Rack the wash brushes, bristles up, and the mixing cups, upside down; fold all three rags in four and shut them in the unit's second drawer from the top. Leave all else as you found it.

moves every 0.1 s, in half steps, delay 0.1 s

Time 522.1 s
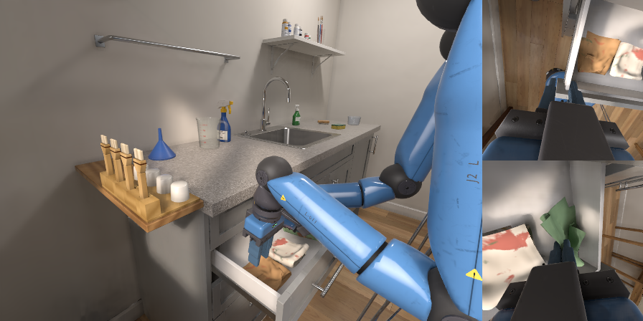C518 R559635440537581546554441560006e612563396 L512603363491599510567499574028e569564299

R481514485507500493500
R481514485506500494500
R486510488504500496500
R490506493503500497500
R496504496501500499500
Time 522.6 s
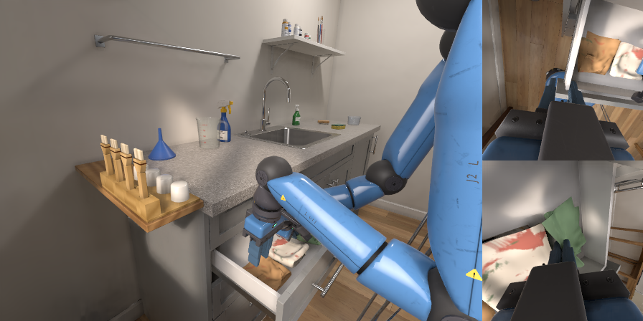C518 R554638436542575552550434556006e601560395 L512603363491599510567499574028e569564299

hold
hold
hold
hold
R500502500500506500500
R501508501499512499500
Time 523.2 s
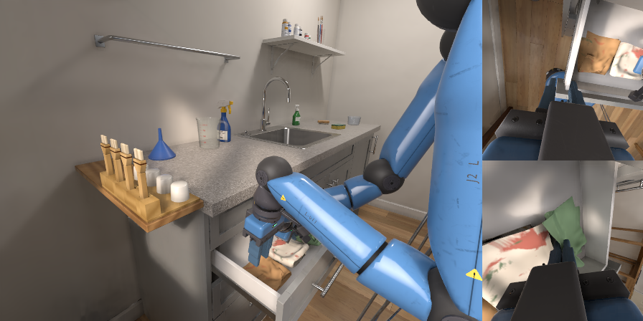C518 R554639435542575552550433555006e599559395 L513603363491599510567499574028e569564299

R503516503497518500500
R503520503496524501500
R501516501497520500500
R501510501497514500500
R501506499
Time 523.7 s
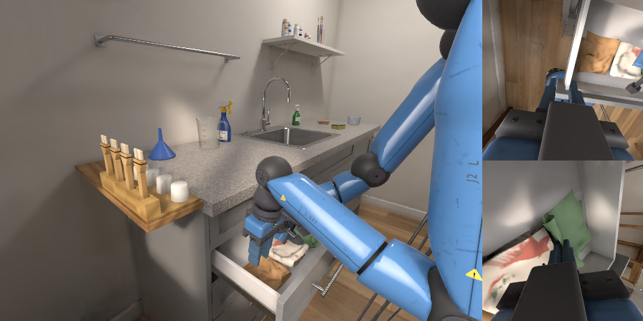C518 R554643436551575542558434547006e590555399 L512603363491599510567499574028e569564299

R500500500500500500500
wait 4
R500500500500500500514
hold
hold
hold
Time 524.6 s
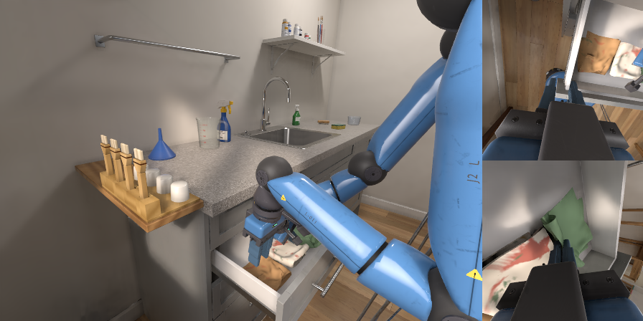C518 R554643436551575542559434547006e590555399 L513603363491599510567499574028e569564299

hold
hold
hold
R499496499500496500500
R496492496500492503500
R495486491501486504500
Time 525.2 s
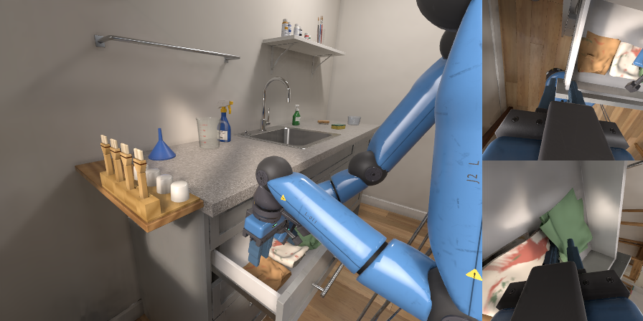C518 R554643436550575542558434548020e591555399 L512603363491599510567499574028e569564299

R493478487500482506500
R495472486497482508500
R497470489493486510500
R499466490488490514500
R502462490483494517500
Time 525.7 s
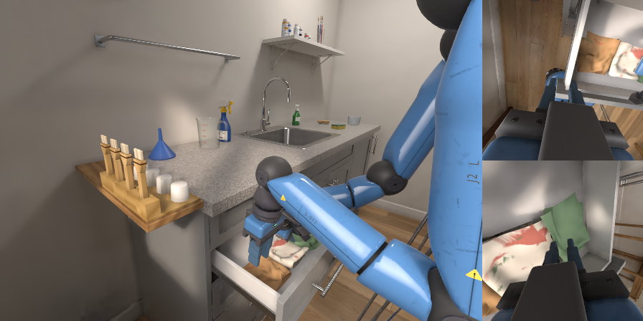C518 R553637433539580547555440558020e604561395 L513603363491599510567499574028e569564299

R506460489478498518500
R507460487477500519500
R506466492480500516500
R503474494487500512500
R500486497493502507500
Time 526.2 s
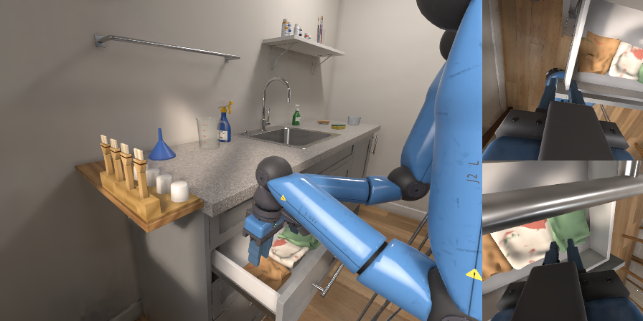C518 R554625430522593530562463569020e619564394 L513603363491599510567499574028e569564299

hold
R500500500
hold
hold
R507504502494500503500
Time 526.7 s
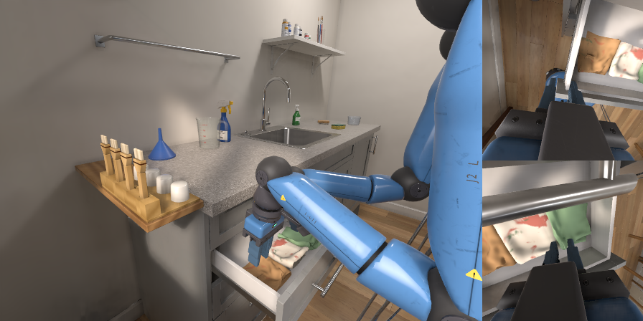C518 R554624429520594528563466570020e620564394 L512603363491599510567499574028e569564299

R517510503487500504497
R530516505480502505507
R537520507474502508505
R537522507471502511500
R534522504474502511500
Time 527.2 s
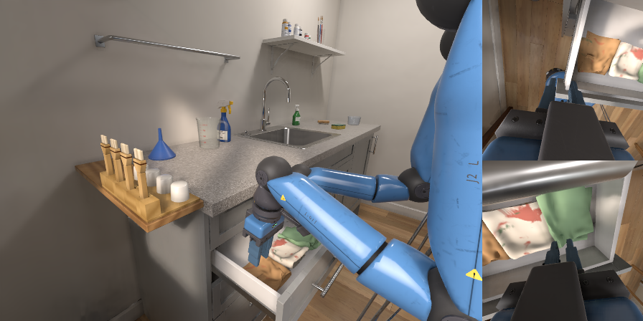C518 R562629431514599508566485574017e626565393 L513603363491599510567499574028e569564299

R532524502479500507500
R525526501483500505500
R518528499487502504500
R511528497491500503500
R506528494496500501500
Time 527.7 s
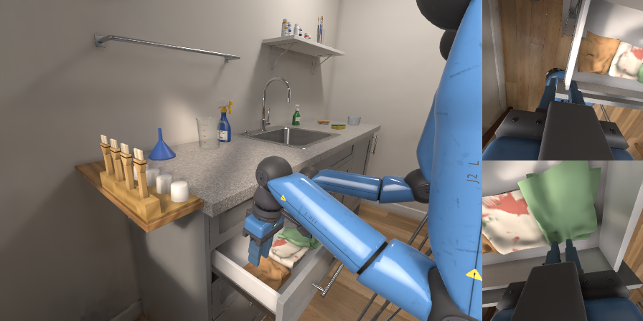C518 R568636431509599493567499575015e629565393 L512603363491599510567499574028e569564299

R504530493499500501503
R503532492500500500500
R502530493
R500522494
R502516496500500500497
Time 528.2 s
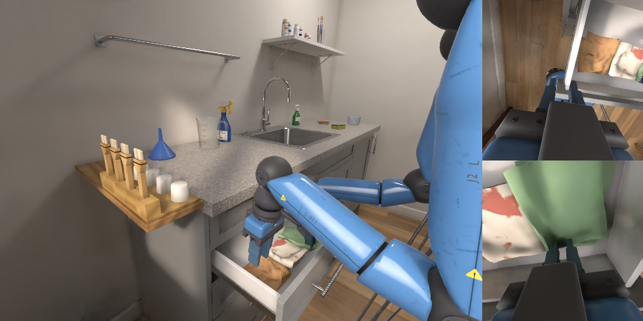C518 R568644429509599492567500575018e629565393 L513603363491599510567499574028e569564299

R500508497
R499502499500500500496
hold
hold
hold
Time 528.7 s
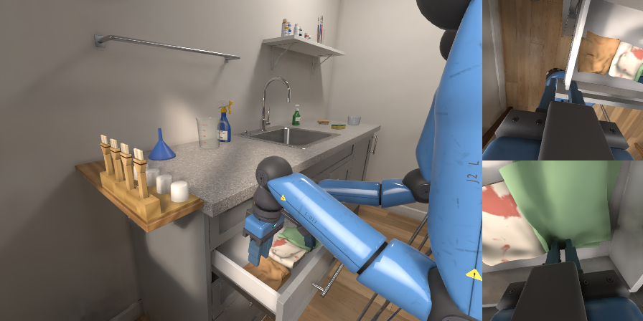C518 R568646429509599491567500575014e628565393 L513603363491599510567499574028e569564299

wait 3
R501502501
R501504501
R500506500
hold
R500504500
hold
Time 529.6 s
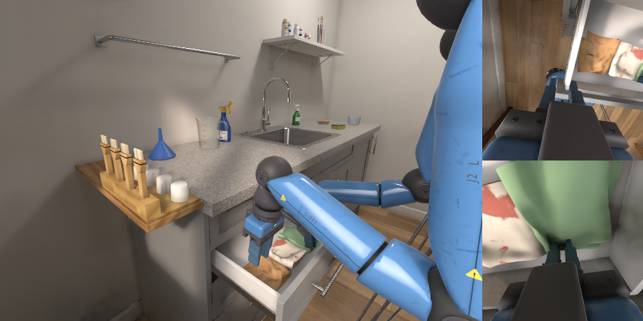C518 R569647429509599491567500575014e628565393 L513603363491599510567499574028e569564299

hold
hold
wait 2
R500490500
R500478500
R501462501501498501500
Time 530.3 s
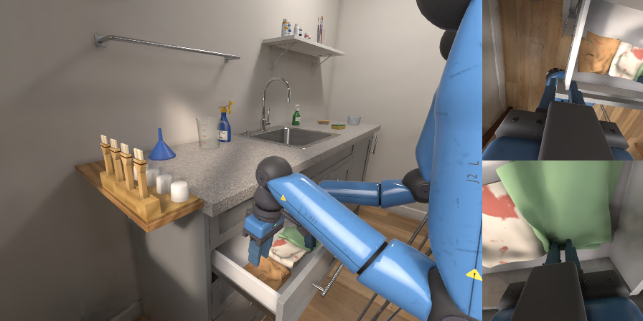C518 R568645429509599492567500575014e629565393 L512603363491599510567499574028e569564299

R501452504501498501504
R501446504503496503500
R503442506504494504507
R506438506504494507500
R507434507507492510505
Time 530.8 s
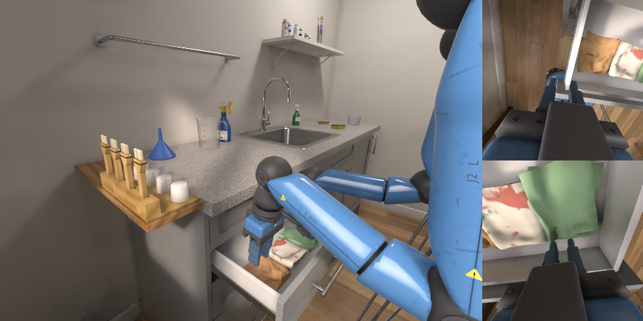C518 R569631430506600495564500577021e633565390 L512603363491599510567499574028e569564299

R508432506510490510500
R507432504510488510500
R506446503507490510500
R504462502504494507500
R501480501
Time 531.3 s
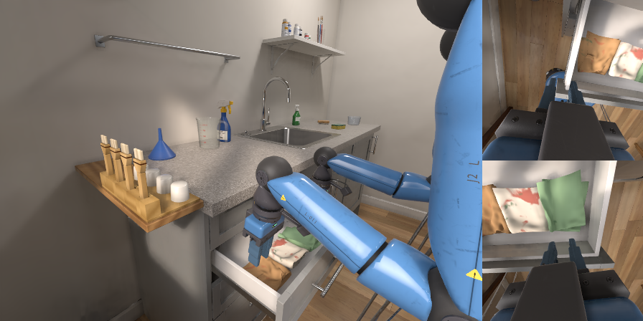C518 R571615431497600502557501582026e639565386 L513603363491599510567499574028e569564299

R500494503500498500505
hold
hold
hold
R500500497501500499497
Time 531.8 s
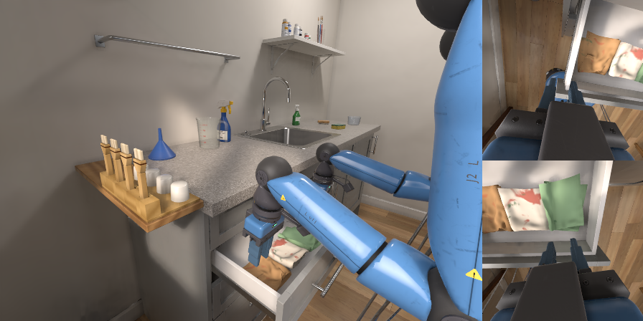C518 R571613432496600502555501583031e639565386 L512603363491599510567499574028e569564299

hold
R500500500
hold
hold
hold
R506498494501494501500
